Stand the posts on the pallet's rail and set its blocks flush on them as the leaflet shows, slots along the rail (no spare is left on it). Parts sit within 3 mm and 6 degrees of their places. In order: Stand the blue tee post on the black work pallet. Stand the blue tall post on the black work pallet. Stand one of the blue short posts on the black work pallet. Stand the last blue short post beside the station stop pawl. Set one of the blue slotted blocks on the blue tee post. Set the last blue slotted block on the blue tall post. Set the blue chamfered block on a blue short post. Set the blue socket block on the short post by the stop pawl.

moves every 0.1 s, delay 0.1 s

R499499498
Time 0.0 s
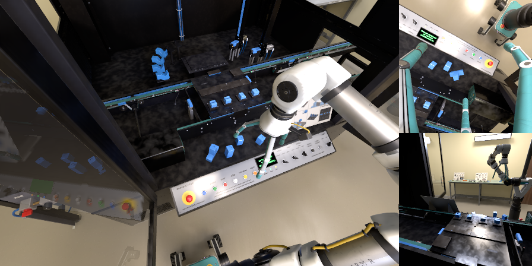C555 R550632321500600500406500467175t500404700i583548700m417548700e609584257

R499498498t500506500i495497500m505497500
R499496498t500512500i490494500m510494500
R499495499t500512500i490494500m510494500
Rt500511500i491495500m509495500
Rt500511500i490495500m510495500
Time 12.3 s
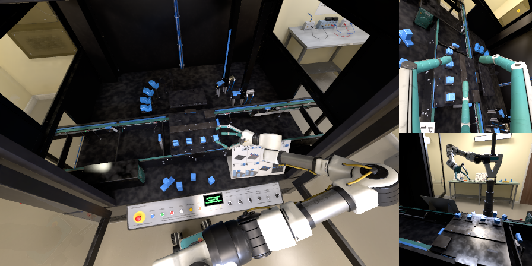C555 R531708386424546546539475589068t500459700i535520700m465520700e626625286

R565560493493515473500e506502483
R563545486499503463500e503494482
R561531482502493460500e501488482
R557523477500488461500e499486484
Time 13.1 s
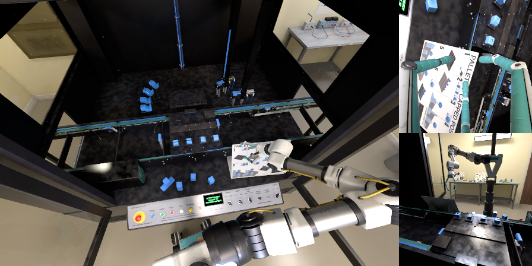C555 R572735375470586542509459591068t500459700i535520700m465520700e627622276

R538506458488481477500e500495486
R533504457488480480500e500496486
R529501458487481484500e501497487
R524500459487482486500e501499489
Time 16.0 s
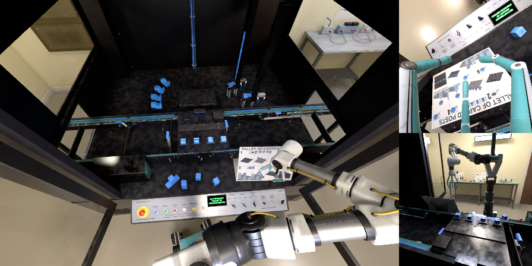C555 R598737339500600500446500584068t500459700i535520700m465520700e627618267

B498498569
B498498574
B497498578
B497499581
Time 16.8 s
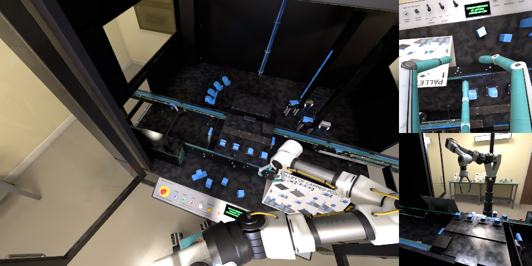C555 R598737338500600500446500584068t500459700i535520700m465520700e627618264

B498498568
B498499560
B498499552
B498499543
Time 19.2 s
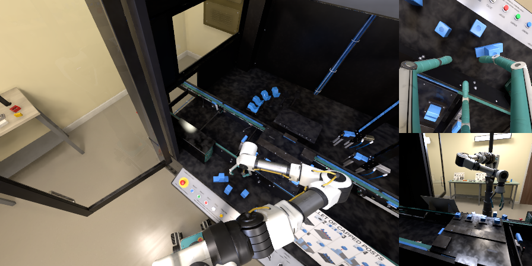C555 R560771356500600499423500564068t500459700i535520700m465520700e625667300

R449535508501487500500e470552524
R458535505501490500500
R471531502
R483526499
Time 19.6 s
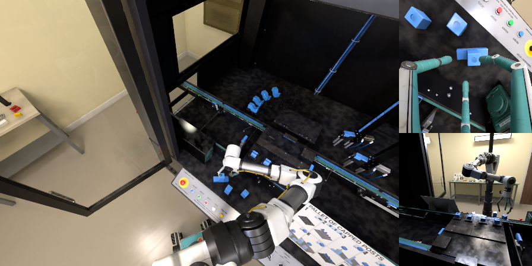C555 R541785359500600500413500550068t500459700i535520700m465520700e613690310

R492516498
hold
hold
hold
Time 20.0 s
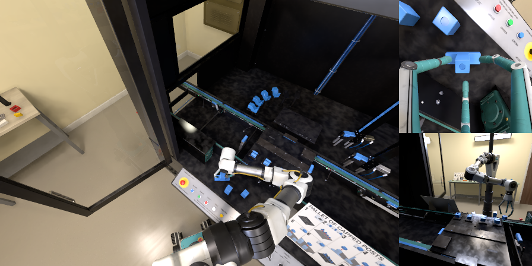C555 R538790359500600500413500549068t500459700i535520700m465520700e611693310

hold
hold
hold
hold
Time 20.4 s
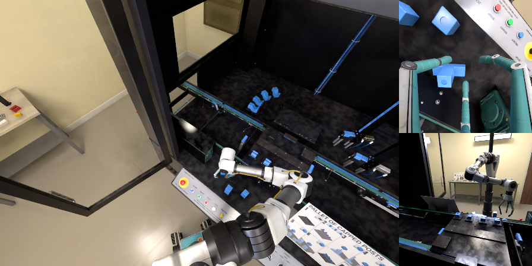C555 R538790359500600500413500549068t500459700i535520700m465520700e611693310

R502495501
R506492504
R513491512500501500500
R520493519500502500500
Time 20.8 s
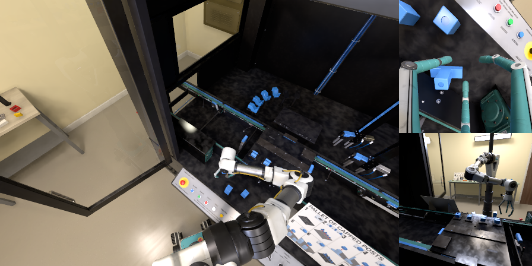C555 R539789360500600500413500549068t500459700i535520700m465520700e612692310

R526497524500503500500
R528500525500503500500
R522504520500503500500
R516507515
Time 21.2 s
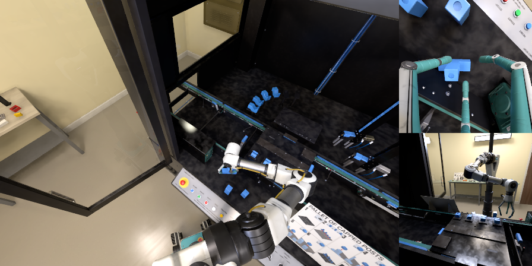C555 R547788367500600500414500552068t500459700i535520700m465520700e613689310

R508506507
hold
hold
hold
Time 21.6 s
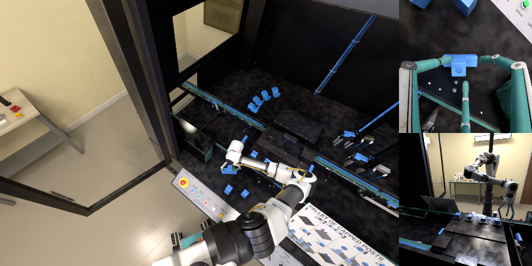C555 R551790371500600500415500553068t500459700i535520700m465520700e613689310

R499497499
R499495499
R499492499
R500490499
R500487499
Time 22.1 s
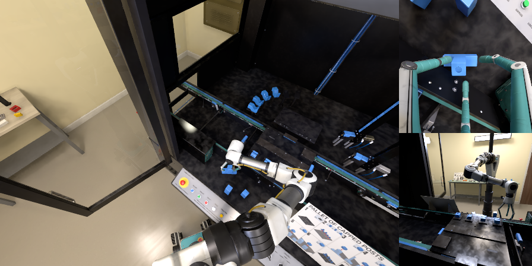C555 R551790371500600500415500553068t500459700i535520700m465520700e613689310

R500485499
R499484498
R499483498500501500500
R499483498500506500500
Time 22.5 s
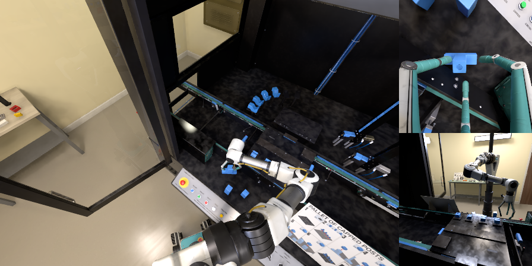C555 R551785371500600500415500553068t500459700i535520700m465520700e614687310

R499483499500512500500
R500484499500518500500
R500483499500522500500
R500483499500523500500
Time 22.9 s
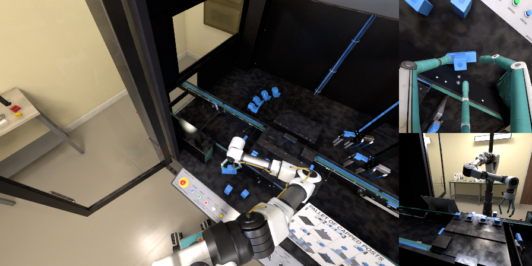C555 R551780371500600500422500562068t500459700i535520700m465520700e615685309

R501483500500524500500
R502484500500523500500
R502484501500524500500
R504485502500523500500
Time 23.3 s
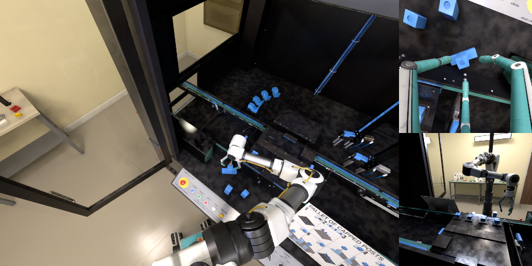C555 R552775372500600500442500581068t500459700i535520700m465520700e616683309

R506488503500524500500
R508494505500523500500
R508502504500524500500
R506508503500523500500
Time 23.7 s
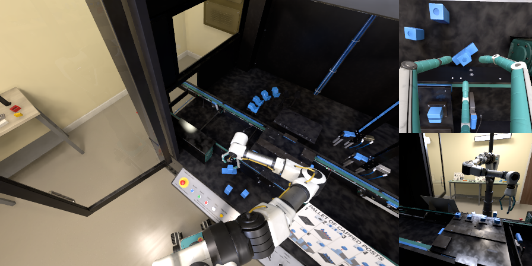C555 R554771373500600500467499594068t500459700i535520700m465520700e617682309

R504512502500524500500
R502513501500524500500
R502514500500524500500e498504501
R501514500500523500500
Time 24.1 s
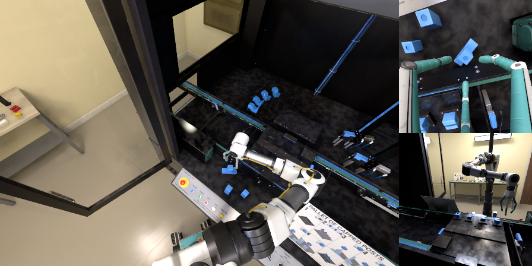C555 R555775374500600500498500600068t500459700i535520700m465520700e616684308

R501514500500523500500
R500514499500523500500
R500514499500524500500
R500514499501524500500
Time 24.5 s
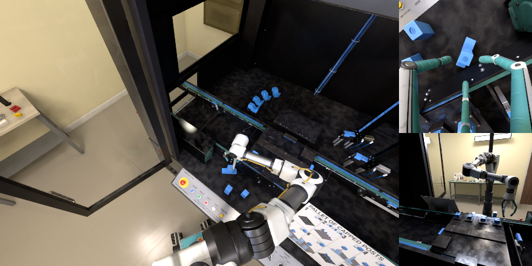C555 R556780375500600500522500598068t500459700i535520700m465520700e616685308

R500514499501523500500
R499514499501519500500
R499514498500515499500
R499512499
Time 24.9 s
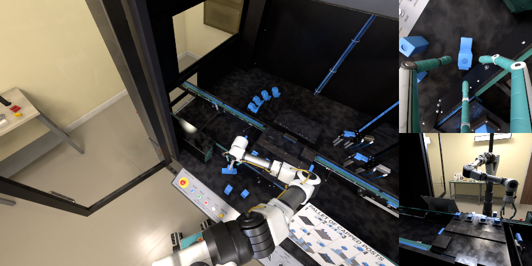C555 R556785375500600500547500588068t500459700i535520700m465520700e615688308

R500511499500504500500
R500508499
R500506499
R499503499
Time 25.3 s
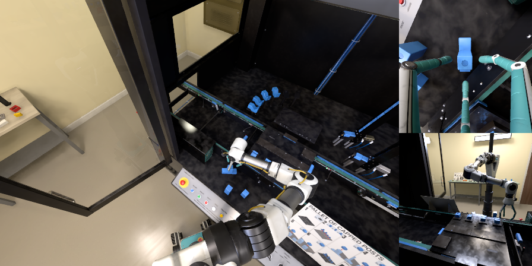C555 R556790375500600500554500584068t500459700i535520700m465520700e614690308

hold
hold
hold
R499508497t500503500i498498500m502499500
R499517497t500509500i493496500m507496500
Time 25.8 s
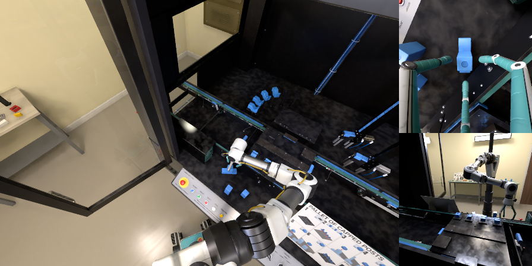C555 R556791375500600500553500584068t500459700i535520700m465520700e614691308

R499522496t500512500i490494500m510494500
R500518498t500513500i489494500m510494500
R499511498t500513500i489494500m511494500
Rt500503499i497498499m503498499
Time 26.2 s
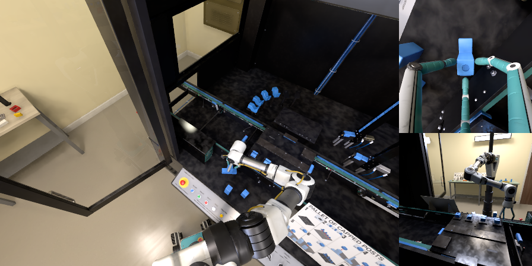C555 R556797374500600500553500585042t500473700i524515700m476514700e612695308

Rt500507497i490492496m508495497
Rt500514495i482486493m515492494
Rt500517494i479484492m518490493
Rm515491494
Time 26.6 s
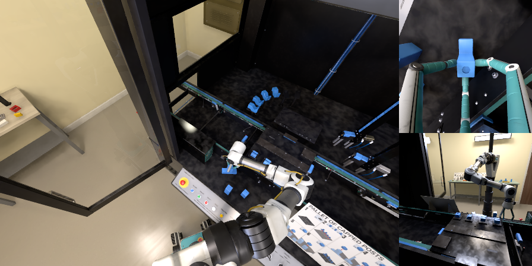C555 R556798374500600500553500585035t500475699i522515699m483510698e612695308

Rt500513496i483486494m511494496
R499498499t500514497i481484493m513492496
R499494499t500516496i480483492m514492495
R500487499
R500476499
R500465499
R499452499
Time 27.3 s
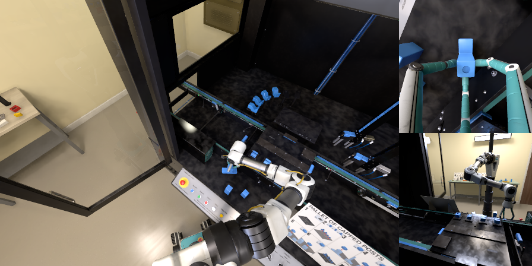C555 R556795374500600500553500584035t500475698i522515699m483510697e613693307

R499442499i481482492m515493495
R501435498500502499500
R503432497499504499500
R508430495499509500500
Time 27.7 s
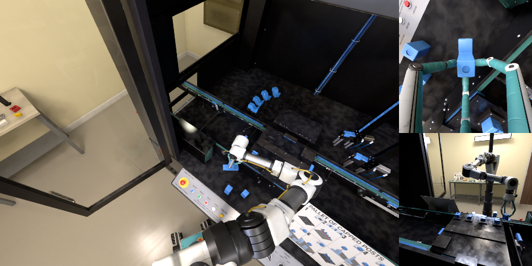C555 R556778374500600501554499584035t500475699i523514699m484510697e616685307

R512431494499512500500
R520433493500514500500
R527438492500515500500
R538446500500516500500
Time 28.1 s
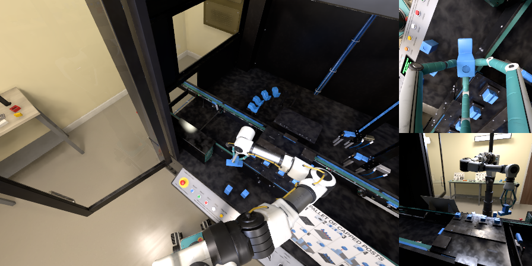C555 R561753372500600500565499576035t500475699i523514699m484510697e623669303

R546456508499516500500
R553468521499516500500
R555478530500516500500i480482492m513492496
R555486535500516500500
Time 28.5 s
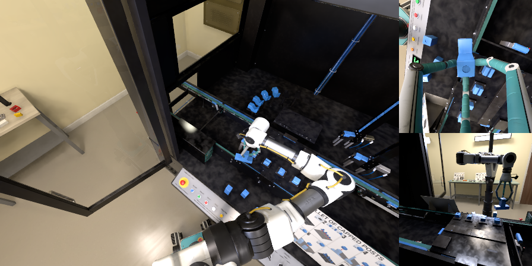C555 R577739377500600500578500562035t500475699i523514699m484510697e626660299

R554491538500516500500
R554494539500515499500
R553496540500515499500e488519519
R553500541501514499500e484523524
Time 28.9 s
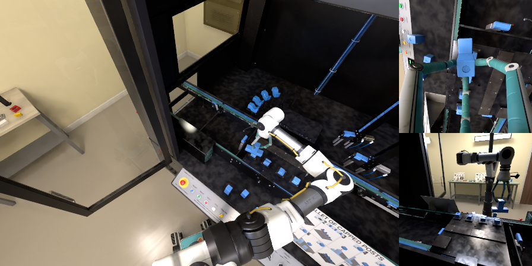C555 R593737388499600499587501548035t500475699i523513699m484510698e625663301

R552505541501512499500e479525529
R548516539
R544525537
R535532531
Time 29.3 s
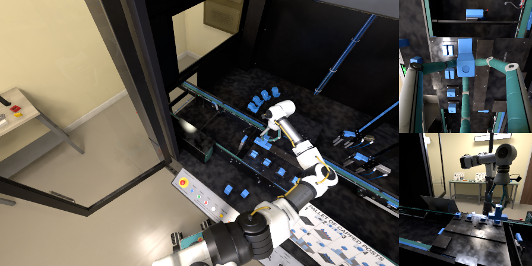C555 R611739402499600500594501535035t500475699i523513699m484510698e618671310

R526533524
R516529516
R510522510i481481492m512493495
R504512504
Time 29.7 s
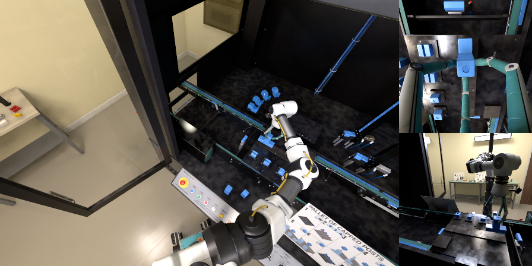C555 R622750412499600499594501535035t500475699i523513699m484510698e608678319

hold
hold
hold
R500501495503503500500
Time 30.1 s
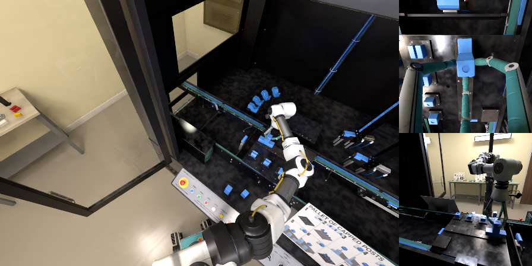C555 R623754414500600500594500535035t500475699i524513699m484510697e606680321

R500504493504505501500t501516496i480482492m510493496
R500505493504505502500
R499504495
R499503498
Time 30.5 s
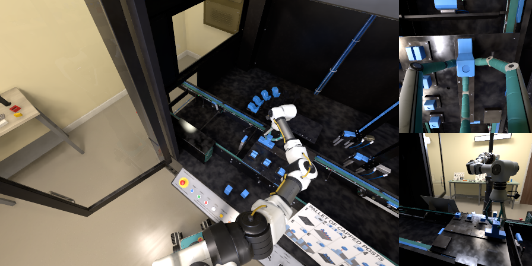C555 R623756413499600503595500531035t500474699i524513699m484510697e609680318

R498502498
hold
hold
R499499497t501513496i484487494m507495497
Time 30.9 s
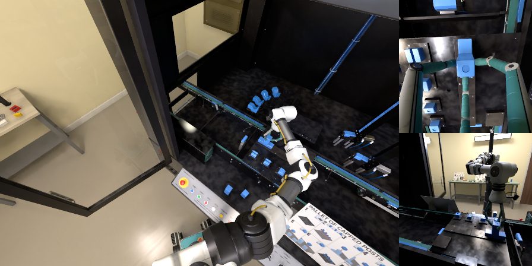C555 R623757413498600504595500530035t500474699i524513699m484509697e610680317

R499499498t500504499i495495498m502498499
Rt500499500i501500500m499500500
Rt500499500i501500500m499501500
Rt500498500i501500500m498501500
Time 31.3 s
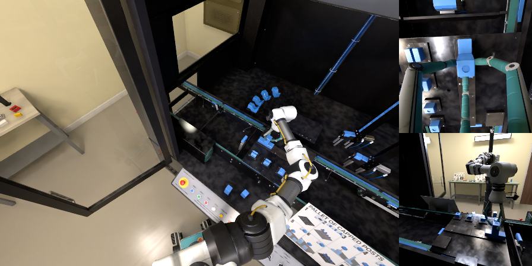C555 R624757413498600504595500530038t500473699i526514699m483510697e610680318

Rt500498500i501500500m498501500
Rt500494500i504502500m493504501
Rt500489500i510506500m486508501
Ri510506500m486508501
Rt500494500i505504500m491505501
